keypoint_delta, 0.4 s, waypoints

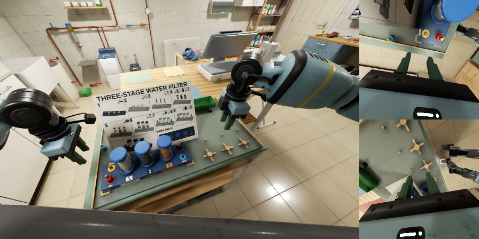R 177 336 319, 0 100 0, 6 0 -100, 34. L -335 380 208, 0 100 0, 32 0 -95, 42. Base. Head 3 45. Camera 1394, 0 71 71, 100 0 0

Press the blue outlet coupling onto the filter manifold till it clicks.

R500500501500501500500501500 L500500501500500499500501499 B503512452
